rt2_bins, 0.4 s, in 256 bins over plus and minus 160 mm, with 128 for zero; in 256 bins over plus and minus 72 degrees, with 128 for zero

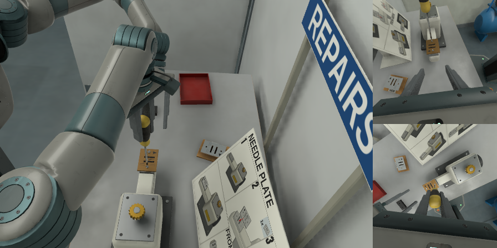R 512 109 274, 0 0 -100, -38 -92 0, 29. L 475 257 129, 16 -65 -74, -97 -24 0, 70. Base. Camera 724 -343 870, -15 64 -75, 96 27 4

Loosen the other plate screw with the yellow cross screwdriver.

0 129 128 126 128 128 120 255 128 128 128 128 128 128 116 128 128 128
